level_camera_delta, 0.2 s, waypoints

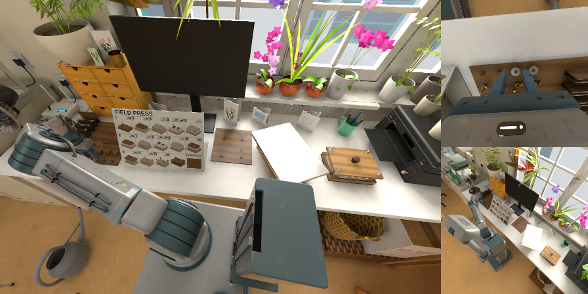R -654 721 491, 0 100 0, -99 1 10, 36. Base. Head -80 53. Camera 773, 0 80 61, 100 0 0

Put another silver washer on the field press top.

R501500501500502500500 B500500500 E501500
